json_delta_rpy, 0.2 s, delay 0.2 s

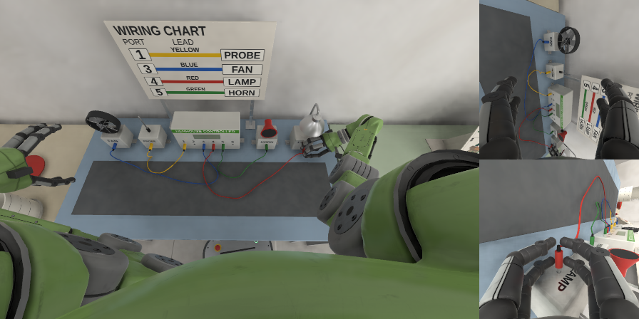R 456 -368 49, 3 77 -64, 10 64 77, 5, tips 18 -12 145, 18 9 145, -18 14 146, -18 -15 147. L 396 438 349, 70 -11 -71, 69 -15 71, 126, tips 18 74 147, 18 -74 147, -18 -74 147, -18 74 147. Base. Head -9 63. Camera 95 -10 778, 45 -7 -89, -15 -99 0

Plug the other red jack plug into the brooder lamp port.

{"right": {"position": {"x": -6.3, "y": 1.2, "z": -0.4}, "grip": 0.21, "index": {"index_x": 0.0, "index_y": -3.7, "index_z": 0.1}, "middle": {"middle_x": 0.0, "middle_y": -1.4, "middle_z": -0.1}}}
